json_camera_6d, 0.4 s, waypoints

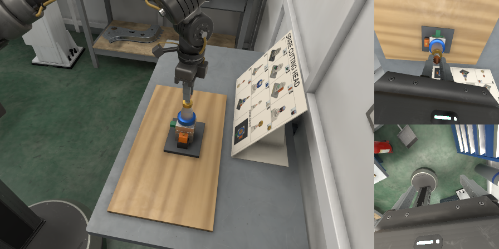R -373 356 214, -5 66 75, -35 69 -63, 110. L 3 -90 741, -5 66 75, 32 -70 64, 17. Camera 719, 5 -66 -75
{"right": {"position": [-0.373, 0.356, 0.214], "rotation": [0.935, 0.294, -0.200, -0.352, 0.692, -0.630], "gripper": 0.110}, "left": {"position": [0.003, -0.090, 0.741], "rotation": [-0.947, -0.268, 0.176, 0.317, -0.702, 0.638], "gripper": 0.017}}

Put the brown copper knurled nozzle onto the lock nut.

{"right": {"position": [-0.373, 0.356, 0.214], "rotation": [0.935, 0.294, -0.200, -0.352, 0.692, -0.630], "gripper": 0.110}, "left": {"position": [0.002, -0.085, 0.747], "rotation": [-0.947, -0.269, 0.177, 0.318, -0.701, 0.638], "gripper": 0.010}}
